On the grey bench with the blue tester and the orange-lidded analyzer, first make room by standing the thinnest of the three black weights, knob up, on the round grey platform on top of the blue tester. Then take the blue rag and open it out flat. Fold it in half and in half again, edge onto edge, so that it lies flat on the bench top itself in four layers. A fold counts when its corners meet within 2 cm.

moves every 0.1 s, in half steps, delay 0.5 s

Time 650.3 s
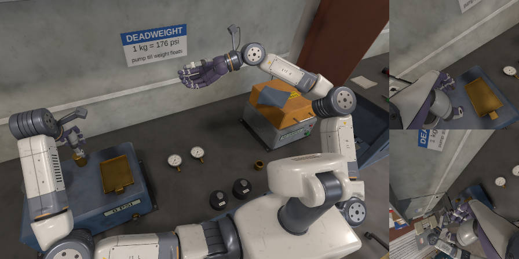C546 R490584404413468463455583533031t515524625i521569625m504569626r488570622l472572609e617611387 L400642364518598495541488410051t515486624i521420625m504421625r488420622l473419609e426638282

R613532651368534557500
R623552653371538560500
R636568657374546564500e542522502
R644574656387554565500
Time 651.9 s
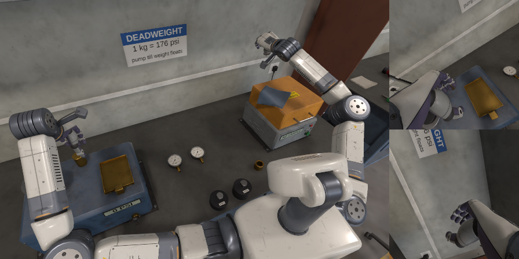C546 R587622501522577561447457573031t515524625i521569625m504569626r488570622l472572609e636626394 L400642364518598495541489410051t515486624i521420625m504421625r488420622l473419609e426638282

R522538482470514519500
R517530483477512514500e497500504
R512520488482508509500
R508512491489504506500
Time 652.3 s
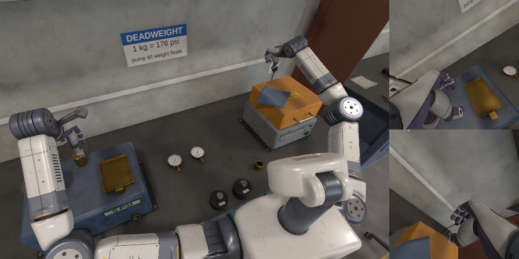C546 R599638498512596524472480594031t515524625i521569625m504569626r488570622l472572609e633630397 L400642364518598495541489410051t515486624i521420625m504421625r488420622l473419609e426638282

R501504496495502503500
hold
R500500500
hold
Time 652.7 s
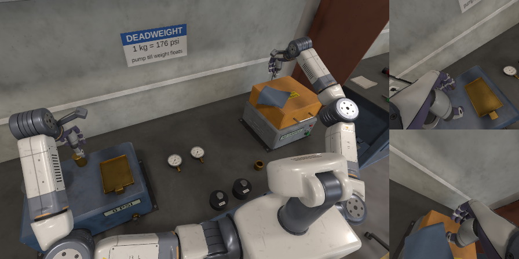C546 R603646494502600504483497599031t515524625i521569625m504569626r488570622l472572609e632631397 L400642364518598495541488410051t515486624i521420625m504421625r488420622l473419609e426638282

hold
hold
hold
L498502498
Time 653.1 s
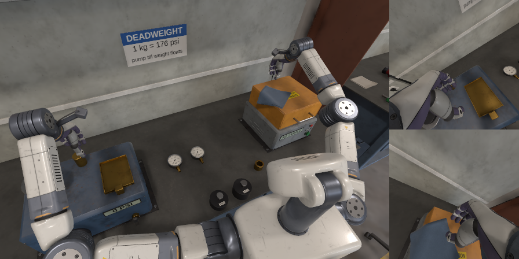C546 R603647493500600500485500599031t515524625i521569625m504569626r488570622l472572609e632631397 L400642364518598495541488410051t515486624i521420625m504421625r488420622l473419609e426638282

L498502498502498500500
L501504496
L501504496502496498500e503504486
L501506494503496496500e503502484
L501506494505494497500e501506484
L501508494505494497500e499512486
L503512494505494495500e499514484
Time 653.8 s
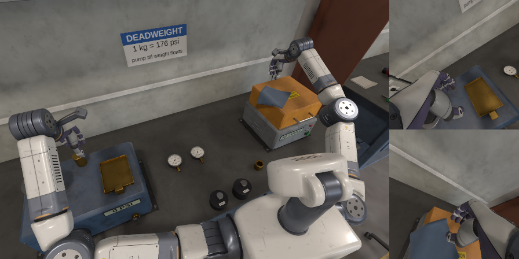C546 R603647493500600500485500599031t515524625i521569625m504569626r488570622l472572609e632631397 L400642364517598496542489410051t515486624i521420625m504421625r488420622l473419609e425639281

L505514497505494495500e499516486
L506516499507494495500e499520484
L508516499507494493500e499520484
L512518502508496491500e499522484
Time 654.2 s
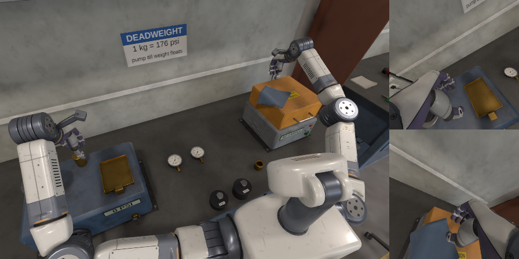C546 R603647493500600500485500599031t515524625i521569625m504569626r488570622l472572609e633631397 L401643363519598499544491411051t515486624i521420625m504421625r488420622l473419609e426641278

L513520504508496491500e499524486
L519522508508496491500e498524487
L522522512510496490500e498526487
L528522515510498488500e498526489
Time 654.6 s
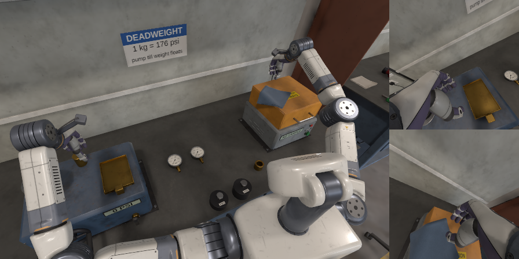C546 R603647493500600500485500599031t515524625i521569625m504569626r488570622l472572609e633631397 L402646362523597504548493412051t515486624i521420625m504421625r488420622l473419609e425644275

L531522520510500488500e497528493
L536522523508500487500e496528499
L542520528508502487500e495528503
L546518529508502487500e495524503
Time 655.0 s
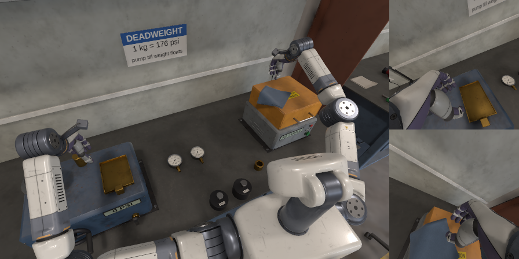C546 R603647493500600500485500599031t515524625i521569625m504569626r488570622l472572609e633631397 L405650364528595510550495414051t515486624i521420625m504421625r488420622l473419609e425649272

L551514532508504489500e495526507
L555512532510504490500e492524509
L559510531508506489500e494520513
L563506532508508489500e493516515
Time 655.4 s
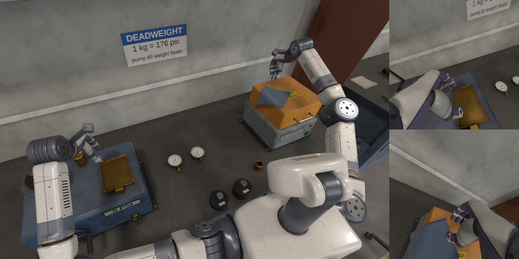C546 R603647493500600500485500599031t515524625i521569625m504569626r488570622l472572609e632631397 L412654368536592517550496413051t515486624i521420625m504421625r488420622l473419609e424655272

L565504532506508489500e493512517
L568502531508508489500e492510519
L568498527506508491500
L567498522506508491500
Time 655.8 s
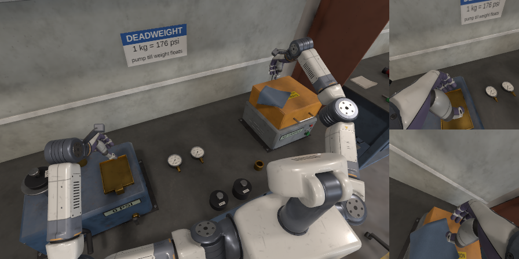C546 R603647493500600500485500599031t515524625i521569625m504569626r488570622l472572609e632631397 L423657375544587521548498412051t515486624i521420625m504421625r488420622l473419609e423659274

L567496522505508493500
L566498518503508492500e496500520
L564496516503510494500e496498520
L561496511503508494500e499500518
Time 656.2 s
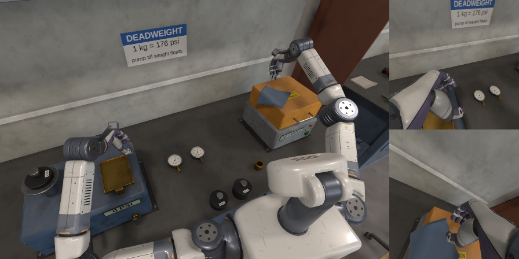C546 R603647493500600500485500599031t515524625i521569625m504569626r488570622l472572609e632631397 L436657381551583523542499409051t515486624i521420625m504421625r488420622l473419609e422661277

L557496508503508496500e499502518
Re500500500 L552496507503506496500e498488510
L546496504501506496500e501484508
Re498500500 L546496502501506496500e501482504
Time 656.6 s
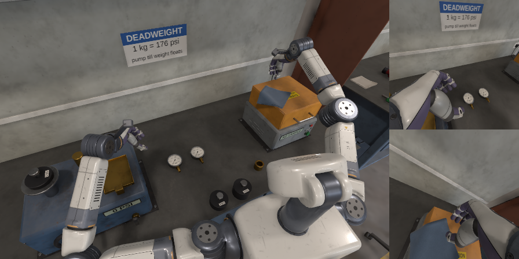C546 R603647493500600500485500599031t515524625i521569625m504569626r488570622l472572609e633631397 L450657385556580522537499407051t515486624i521420625m504421625r488420622l473419609e421662281

L549496501e503486507
L542498502500504498500e501488506
L533498500500504498500e501490504
L522500500
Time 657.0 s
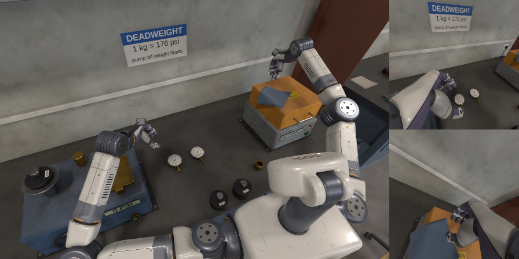C546 R603647493500600500485500599031t515524625i521569625m504569626r488570622l472572609e633631397 L460656387559578520533500405051t515486624i521420625m504421625r488420622l473419609e421661284

L516500499500502500500
L513500498
L508500499
hold
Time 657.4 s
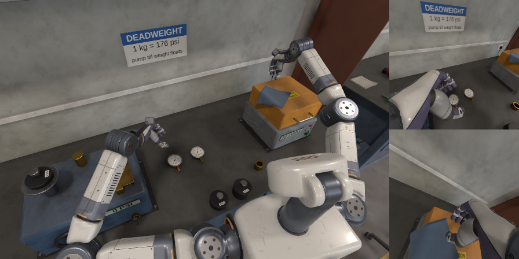C546 R603647493500600500485500599031t515524625i521569625m504569626r488570622l472572609e632631397 L469655387561577519529500404051t515486624i521420625m504421625r488420622l473419609e421658285

hold
hold
hold
hold
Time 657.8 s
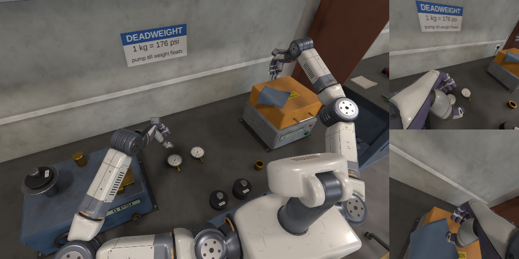C546 R603647493500600500485500599031t515524625i521569625m504569626r488570622l472572609e632631397 L472655386561577518528500404051t515486624i521420625m504421625r488420622l473419609e421658286

L498500502
L496502501
L496502501
hold
L498500500
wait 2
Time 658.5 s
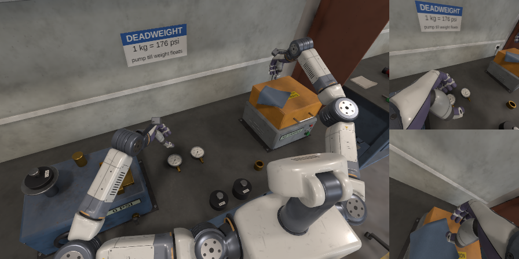C546 R603647493500600500485500599031t515524625i521569625m504569626r488570622l472572609e632631397 L472655387561577518528500404051t515486624i521420625m504421625r488420622l473419609e421658286

R501512506
R503532517
R506560532
R508584544498500500500
R507592540
